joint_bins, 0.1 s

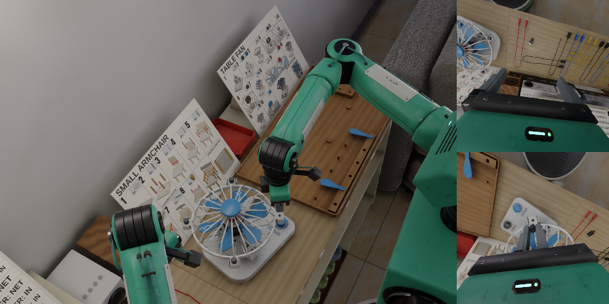R joints 96 27 -90 117 -84 90 -120, 460 -43 236, 0 1 -100, -49 87 1, 13. L joints 106 56 -76 101 105 -115 49, 537 335 428, 0 0 -100, 0 100 0, 110. Torso joints 609. Base. Camera 140 598 1322, 37 -53 -76, -87 -47 -10

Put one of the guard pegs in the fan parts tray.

128 133 128 130 128 128 129 0 128 128 128 128 128 128 128 255 128 128 128 128
